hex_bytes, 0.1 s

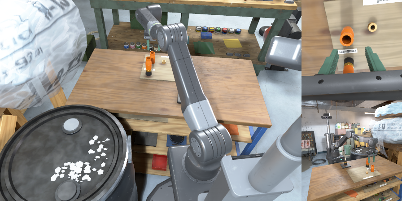R 19 743 1115, 1 100 -1, 99 -1 -13, 54. Base. Camera 1725, 0 74 67, 100 0 0

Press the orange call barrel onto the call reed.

8287DC81880080080081A800800800
